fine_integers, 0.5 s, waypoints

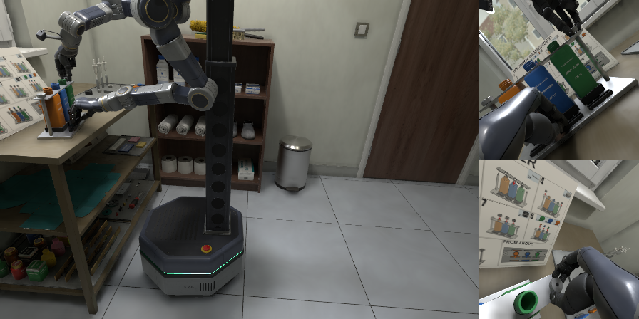R 520 -84 926, 0 0 -100, 74 -67 0, 18, tips 12 29 124, 23 62 125, 6 62 125, -10 43 56, -22 42 51. L 438 51 790, 58 -2 -82, -82 2 -58, 0, tips 12 -48 121, 21 -49 125, 4 -53 127, -12 -47 121, -28 -49 110. Base. Camera -144 1173 1199, -5 -89 -45, -100 3 5
52035,-8422,92578,28673,12799,49,1816,1230,2853,12389,2341,6173,12458,602,6165,12497,-1025,4307,5617,-2189,4176,5107,43834,5114,78984,-18512,18991,-6072,0,1195,-4844,12148,2129,-4903,12525,364,-5256,12683,-1233,-4672,12073,-2804,-4926,10954,0,0,0

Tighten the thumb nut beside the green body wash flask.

52183,-8390,92491,21388,22979,-8,3675,1453,1937,12405,2339,7067,12541,608,7181,12492,-1025,4108,6017,-2089,3976,5408,43769,5097,78634,-18551,19032,-6007,0,1554,-4708,12235,2094,-4344,12374,400,-4693,12419,-1233,-4680,12073,-2795,-4921,10954,-1,-5,-1
